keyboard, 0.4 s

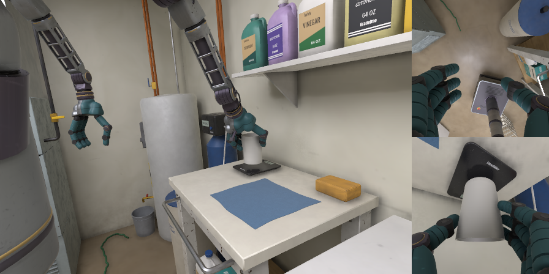R 215 265 1148, 38 75 54, -82 0 57, 98, tips 0 -64 232, 37 52 234, 0 61 234, -37 57 235. L -638 194 1198, 1 100 0, 100 -1 -9, 100, tips 0 66 232, 37 -62 235, 0 -63 235, -37 -63 235. Camera 424, -2 18 98, 100 9 0

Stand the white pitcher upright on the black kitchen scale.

R> d7 f19 w1 x15
